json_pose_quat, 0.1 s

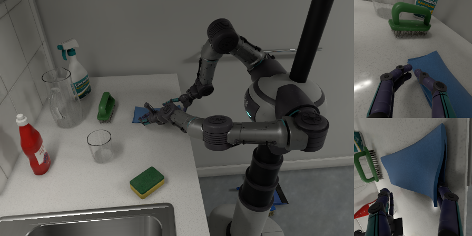R 352 -194 41, 69 -11 -72, -71 11 -70, 72, tips 0 -45 98, 8 39 100, -8 38 100. L 475 -152 43, 64 -57 -51, -56 -80 19, 3, tips 0 8 96, 8 -7 96, -8 -7 97. Camera 431 700 715, -8 -78 -62, -99 10 1
{"right": {"position": [0.352, -0.194, 0.041], "rotation": [0.244, -0.602, 0.705, -0.286], "gripper": 0.072, "thumb": [0.000, -0.045, 0.098], "index": [0.008, 0.039, 0.100], "middle": [-0.008, 0.038, 0.100]}, "left": {"position": [0.475, -0.152, 0.043], "rotation": [0.225, 0.842, -0.218, 0.438], "gripper": 0.003, "thumb": [0.000, 0.008, 0.096], "index": [0.008, -0.007, 0.096], "middle": [-0.008, -0.007, 0.097]}}

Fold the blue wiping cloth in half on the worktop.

{"right": {"position": [0.349, -0.194, 0.042], "rotation": [0.225, -0.609, 0.713, -0.265], "gripper": 0.083, "thumb": [0.000, -0.049, 0.096], "index": [0.008, 0.053, 0.095], "middle": [-0.008, 0.052, 0.095]}, "left": {"position": [0.461, -0.143, 0.057], "rotation": [0.210, 0.829, -0.279, 0.436], "middle": [-0.008, -0.006, 0.097]}}
